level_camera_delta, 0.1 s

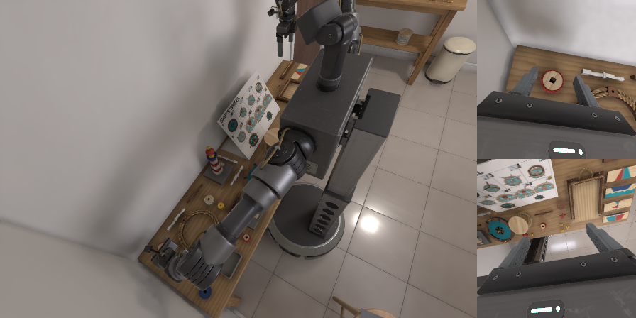R 131 668 1026, 0 100 0, 50 0 87, 110. L -509 1058 227, -60 68 42, 57 0 82, 69. Base. Camera 1118, -12 84 53, 99 14 0

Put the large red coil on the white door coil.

R500500500 L498508501 B500500500
